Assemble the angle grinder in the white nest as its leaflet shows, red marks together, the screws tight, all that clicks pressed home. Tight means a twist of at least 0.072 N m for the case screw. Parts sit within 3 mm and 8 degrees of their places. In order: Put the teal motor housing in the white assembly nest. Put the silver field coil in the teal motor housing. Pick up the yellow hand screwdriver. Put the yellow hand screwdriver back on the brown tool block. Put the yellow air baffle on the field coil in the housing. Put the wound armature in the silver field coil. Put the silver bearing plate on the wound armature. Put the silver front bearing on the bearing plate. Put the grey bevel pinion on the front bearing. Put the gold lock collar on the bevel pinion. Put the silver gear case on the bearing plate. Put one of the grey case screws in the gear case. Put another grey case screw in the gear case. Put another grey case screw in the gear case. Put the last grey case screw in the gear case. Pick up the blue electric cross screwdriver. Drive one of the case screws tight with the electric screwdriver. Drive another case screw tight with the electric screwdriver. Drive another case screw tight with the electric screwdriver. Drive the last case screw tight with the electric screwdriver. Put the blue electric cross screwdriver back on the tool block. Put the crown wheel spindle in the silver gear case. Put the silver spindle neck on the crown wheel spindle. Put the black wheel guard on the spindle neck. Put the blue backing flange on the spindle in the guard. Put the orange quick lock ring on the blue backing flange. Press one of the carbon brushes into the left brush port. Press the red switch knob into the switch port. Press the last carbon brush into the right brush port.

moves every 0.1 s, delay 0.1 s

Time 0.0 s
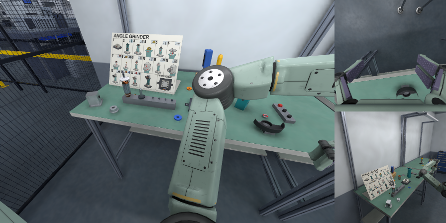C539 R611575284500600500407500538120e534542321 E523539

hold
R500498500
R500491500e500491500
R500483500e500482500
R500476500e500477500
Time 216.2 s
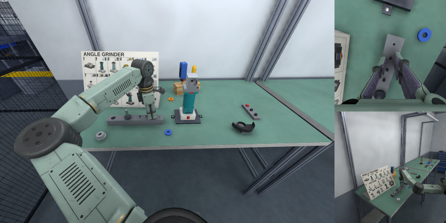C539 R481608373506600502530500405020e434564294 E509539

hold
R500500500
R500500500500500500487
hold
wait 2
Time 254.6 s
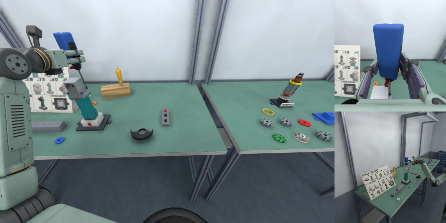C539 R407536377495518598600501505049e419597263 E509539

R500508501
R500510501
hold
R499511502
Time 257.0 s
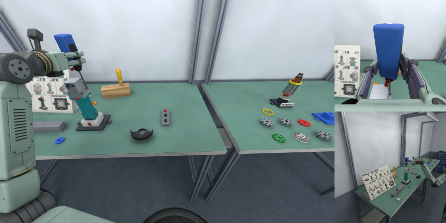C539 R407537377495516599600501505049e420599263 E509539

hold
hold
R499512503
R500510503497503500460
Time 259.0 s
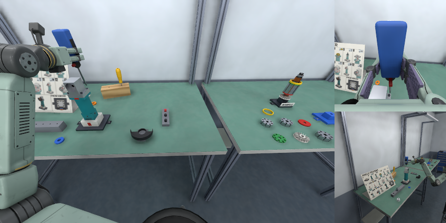C539 R407534377486519597599499515042e419595263 E509539

hold
R503496487500505501500
R504494475500510502500
R500496470500508501500
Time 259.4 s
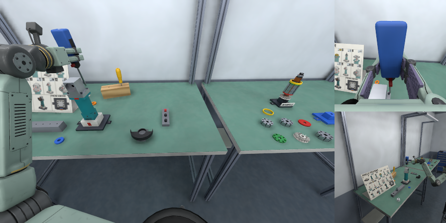C539 R408533372492518598600500508042e419596260 E509539

R498500475499504500500
R498501486
hold
hold
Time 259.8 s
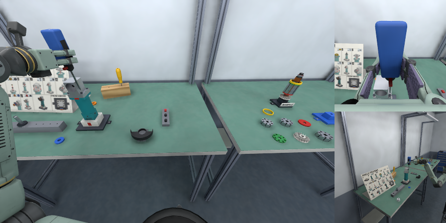C539 R408533366495519598600500505042e418597256 E509539

hold
R499504499500501500500
R499508500500501499500
R499510500
R500508500
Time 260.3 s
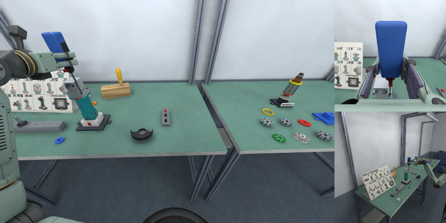C539 R407536366496519598600500504042e419599256 E509539

R500504499499500500500
R500503501
hold
hold
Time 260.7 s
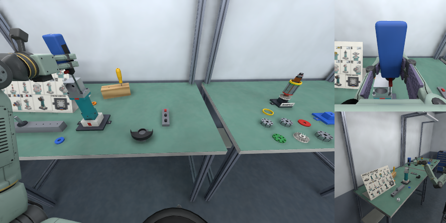C539 R407537366496519598600500504042e419600255 E509539

hold
R500505501
R500507501
R500509501
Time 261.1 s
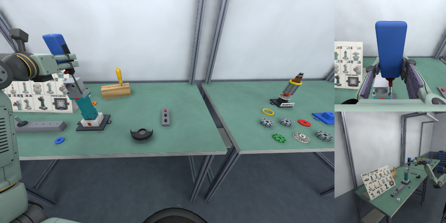C539 R407537366496519598600500504042e419600256 E509539

R499510502
R499511502
hold
R499512503
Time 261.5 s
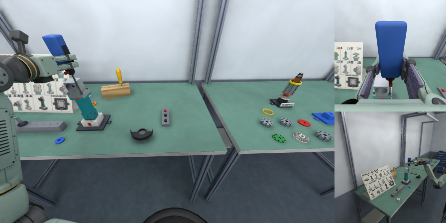C539 R407537365496518598600500504042e419601255 E509539

hold
hold
hold
hold
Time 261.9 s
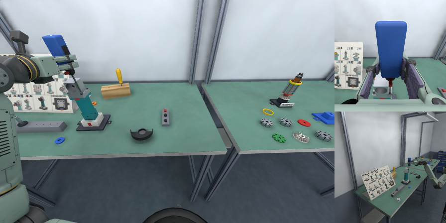C539 R407537365496518598600500504042e419601255 E509539

R499512503
hold
hold
hold
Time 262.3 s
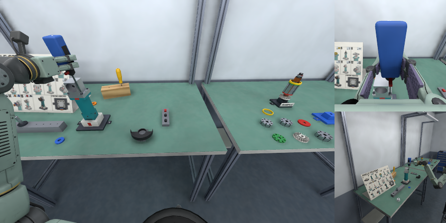C539 R407537365496517598600500504042e419602255 E509539

R499512504
hold
hold
hold
